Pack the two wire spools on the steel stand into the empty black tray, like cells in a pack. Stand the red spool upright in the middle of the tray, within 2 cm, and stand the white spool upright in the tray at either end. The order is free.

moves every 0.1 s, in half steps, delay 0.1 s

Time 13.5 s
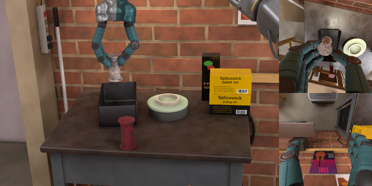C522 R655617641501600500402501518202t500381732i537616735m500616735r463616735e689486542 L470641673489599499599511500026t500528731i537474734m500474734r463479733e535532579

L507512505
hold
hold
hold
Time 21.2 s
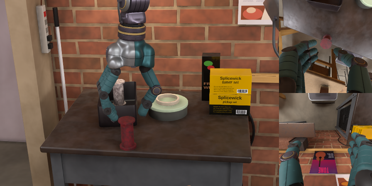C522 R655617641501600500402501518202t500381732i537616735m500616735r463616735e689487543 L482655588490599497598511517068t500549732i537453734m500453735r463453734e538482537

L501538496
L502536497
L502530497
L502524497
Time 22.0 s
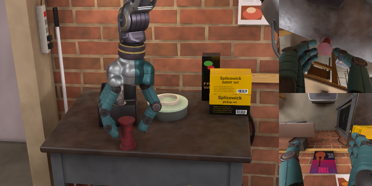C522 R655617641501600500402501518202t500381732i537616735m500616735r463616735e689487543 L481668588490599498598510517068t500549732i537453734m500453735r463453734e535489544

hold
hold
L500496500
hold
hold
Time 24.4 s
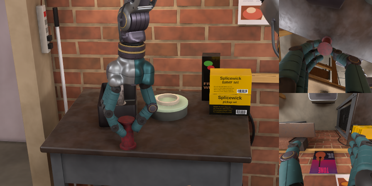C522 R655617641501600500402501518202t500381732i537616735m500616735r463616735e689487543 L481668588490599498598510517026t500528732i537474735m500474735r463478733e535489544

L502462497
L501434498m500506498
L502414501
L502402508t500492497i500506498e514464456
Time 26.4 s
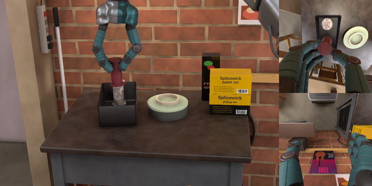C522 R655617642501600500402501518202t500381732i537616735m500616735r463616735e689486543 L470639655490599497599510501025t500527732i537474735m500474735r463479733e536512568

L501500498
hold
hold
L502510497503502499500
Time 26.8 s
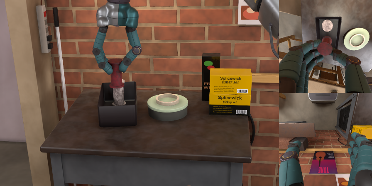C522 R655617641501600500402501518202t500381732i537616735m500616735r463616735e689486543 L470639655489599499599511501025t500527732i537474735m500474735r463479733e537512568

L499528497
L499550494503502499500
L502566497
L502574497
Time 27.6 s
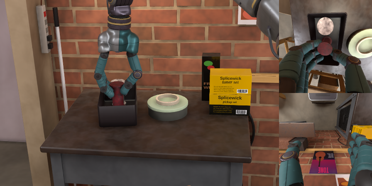C522 R655617641501600500402501518202t500381732i537616735m500616735r463616735e689487543 L470664655490600500600510500025t500527732i537474735m500474735r463479733e534522573

L503516495
L502506497
L501498498502500501500
hold
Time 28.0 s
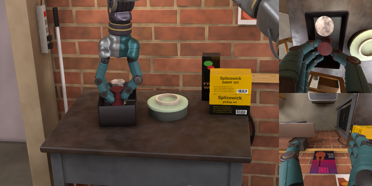C522 R655617641501600500402501518202t500381732i537616735m500616735r463616735e689486543 L470667655490599501599510500025t500527732i537474735m500474735r463479733e534524574

hold
L501498496t500493498i500506499m500505499
Lt500498499i500502499m500502499
Lt500501500i500499500m500499500r500499500
Lt500501500i500499500m500499500r500498500
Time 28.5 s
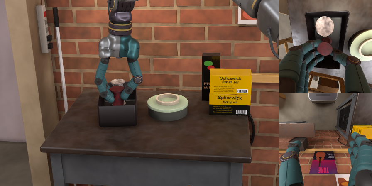C522 R655617641501600500402501518202t500381732i537616735m500616735r463616735e689487543 L470667655489599501599511500026t500528732i537474735m500474735r463479733e534524574

Lt500502500i500498500m500498500r500497500
L502496497t500503500i500497500m500497500r500497500
Lt500506500i500494500m500494500r500492501
Lt500511500i500490500m500491500r500488501
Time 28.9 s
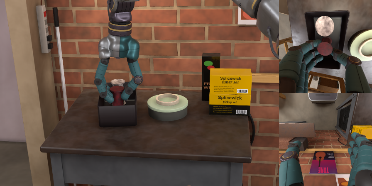C522 R655617641501600500402501518202t500381732i537616735m500616735r463616735e689487543 L470668655489599501599511500030t500530732i537471735m500472735r463477733e534524574

Lt500508500i500493500r500489501
Lr500492501
Lr500496500
hold
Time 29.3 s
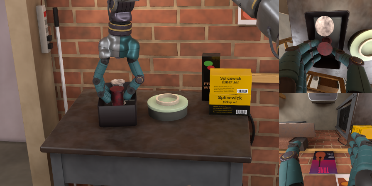C522 R655617641501600500402501518202t500381732i537616735m500616735r463616735e689487543 L470668655489599501599511500047t500539732i537463735m500464735r463465735e534524574

Lr500499500
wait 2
L501488498t500505500i500495500m500495500r500495500
L501480498t500506500i500494500m500494500r500494500
L502470497
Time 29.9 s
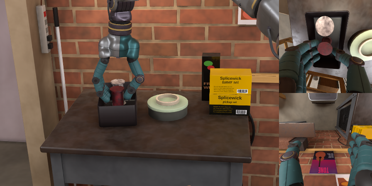C522 R655617641501600500402501518202t500381732i537616735m500616735r463616735e689487543 L469666655489599501599511500054t500542732i537460735m500460735r463460735e534523573

L503462495t500502500i500499500m500499500r500499500
L503440495t500506500i500495500m500495500r500495500
L506418492t500509500i500492500m500491500r500491500
L516404477
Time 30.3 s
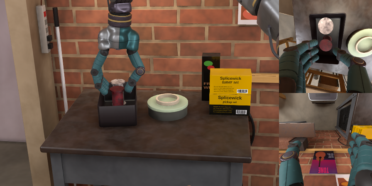C522 R655617641501600500402501518202t500381732i537616735m500616735r463616735e689487543 L470655655489599502599511500065t500548732i537454735m500454735r463454735e535516570

L527404461r500495500
L535418446
L538436441
L533456452
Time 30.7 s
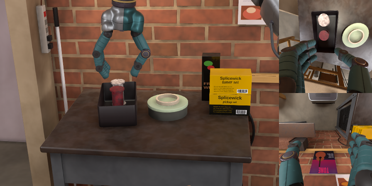C522 R655617641501600499402501518202t500381732i537616735m500616735r463616735e689487543 L477638645489599503599511500076t500553732i537450735m500449735r463450735e540498559

L523472467
L511488481
hold
hold
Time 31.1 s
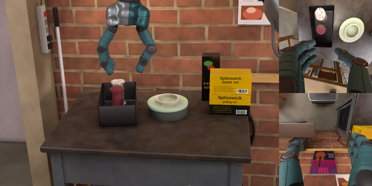C522 R655617641501600500402501518202t500381732i537616735m500616735r463616735e689487543 L479635640489599502599511500076t500553732i537450735m500449735r463450735e541494555

hold
hold
hold
L503494495
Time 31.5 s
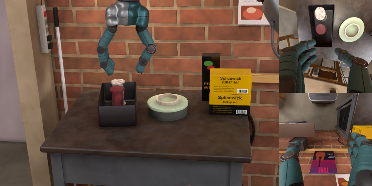C522 R655617641501600500402501518202t500381732i537616735m500616735r463616735e689487543 L479635641490599501599510500076t500553732i537450735m500449735r463450735e541495556

L503494495
hold
hold
hold
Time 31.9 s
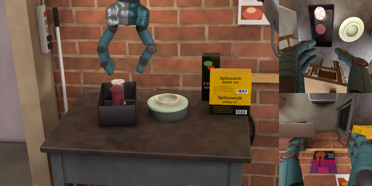C522 R655617641501600500402501518202t500381732i537616735m500616735r463616735e689487543 L479635640490599501599510500076t500553732i537450735m500449735r463450735e541494556

hold
hold
hold
hold
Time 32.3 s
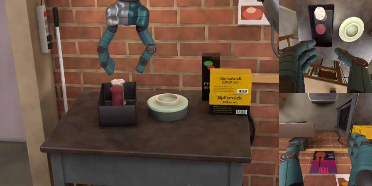C522 R655617641501600500402501518202t500381732i537616735m500616735r463616735e689487543 L479635640490599501599510500076t500553732i537450735m500449735r463450735e541494556

hold
hold
hold
hold
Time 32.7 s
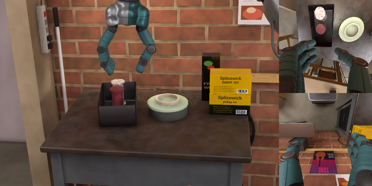C522 R655617641501600500402501518202t500381732i537616735m500616735r463616735e689487543 L479635640490599501599510500076t500553732i537450735m500449735r463450735e541494556

done
